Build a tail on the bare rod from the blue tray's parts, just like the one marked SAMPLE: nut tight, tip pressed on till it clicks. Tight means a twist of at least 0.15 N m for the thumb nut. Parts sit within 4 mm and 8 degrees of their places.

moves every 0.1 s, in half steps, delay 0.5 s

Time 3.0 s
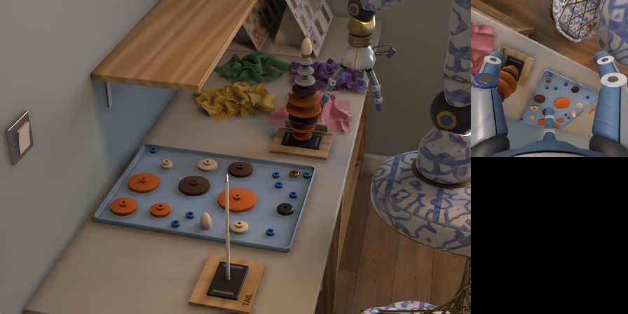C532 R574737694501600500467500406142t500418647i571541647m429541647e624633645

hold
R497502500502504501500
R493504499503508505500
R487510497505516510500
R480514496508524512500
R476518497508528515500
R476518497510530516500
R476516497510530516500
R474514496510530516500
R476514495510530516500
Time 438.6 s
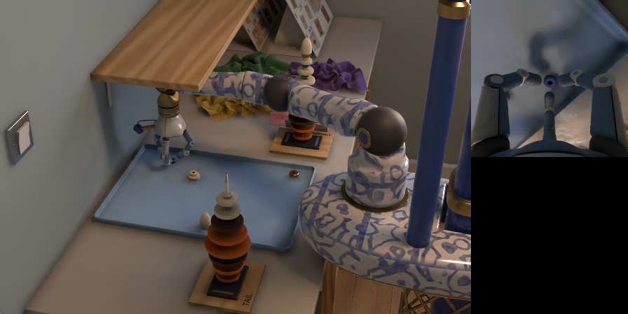C532 R448794710499600499525501597029t500477633i519511633m481511633e524726682

R500508500
R498506499
R500504500
R501506498
R500500500
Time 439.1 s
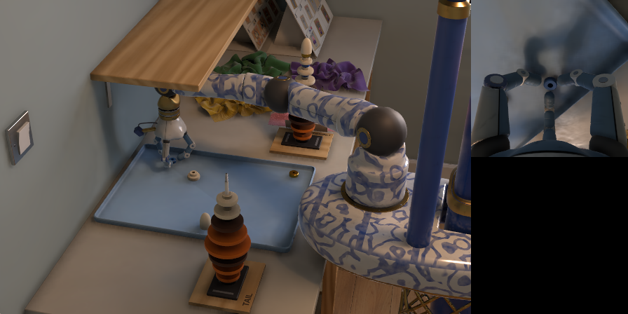C532 R448796710499600499525501597029t500477633i519511633m481511633e525727682

hold
hold
hold
hold
hold
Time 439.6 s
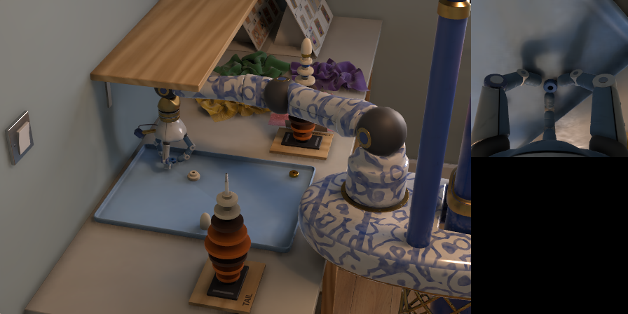C532 R448797710499600499525501597028t500478633i519511632m481511632e525727682

Rt500501500i500499500
R501500498t500505500i496497500m504497500
hold
Rt500505500i496498500m504497500
R500502500t500504500i496498500m505498500
Rt500499500i496498500m501500500
Rt500500498i497499498m503499498
R500502500t500503497i495497496m505497496
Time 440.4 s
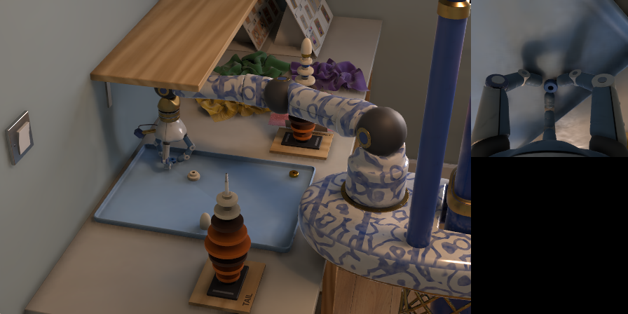C532 R448797710499600499525501597024t500480633i518510633m482510633e525727682

Rt500506496i493496494m508495494
Ri494496496m507496495
Rm507496496
hold
hold
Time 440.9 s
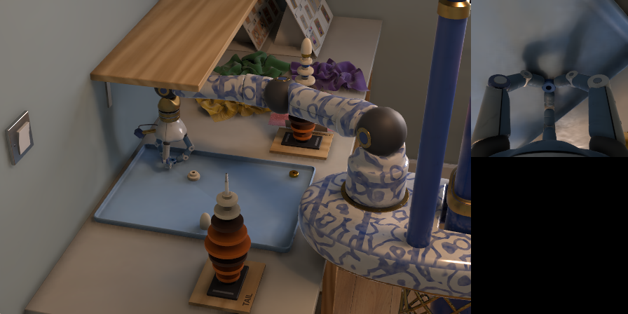C532 R448798710499600499525501597018t500482632i514508632m485508632e525727682

R500494500
R501486498
R503482500
R507482501
R514482496
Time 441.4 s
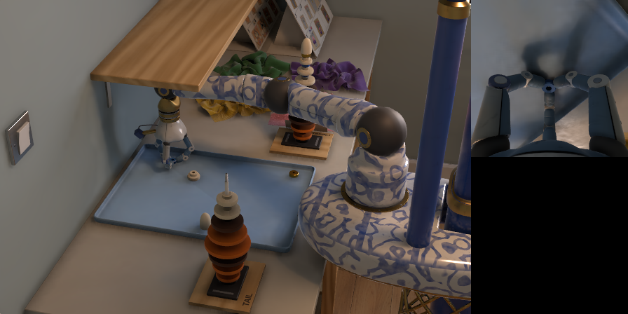C532 R448798710499600499525501597017t500483632i514508631m486508632e525727682

R518482492
R512488495
Rm506495496
hold
hold
